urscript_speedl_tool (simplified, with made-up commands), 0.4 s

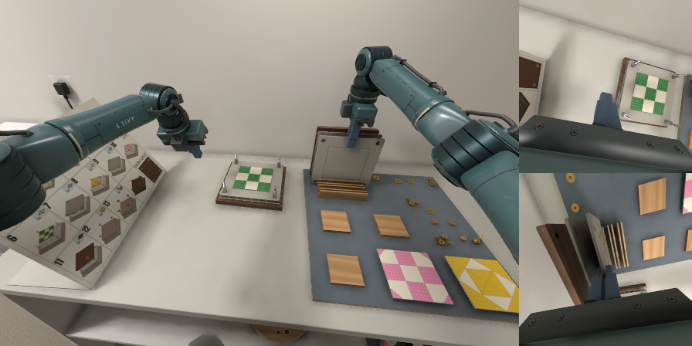R 257 327 563, 0 100 0, -11 0 -99, 4. L -180 361 559, 14 90 41, 99 -9 -15, 0. Base. Head -12 38. Camera 500, 0 61 79, 100 0 0

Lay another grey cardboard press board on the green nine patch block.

right: speedl(in_tool([0.001, 0.007, -0.038, 0.00, 0.00, 0.00]), a=5)
right: rq_move(255)
left: speedl(in_tool([0.000, 0.000, 0.000, 0.00, 0.00, 0.00]), a=5)
left: rq_move(255)
set_base([0.000, 0.000, 0.000])
set_head([0.00, 0.00])
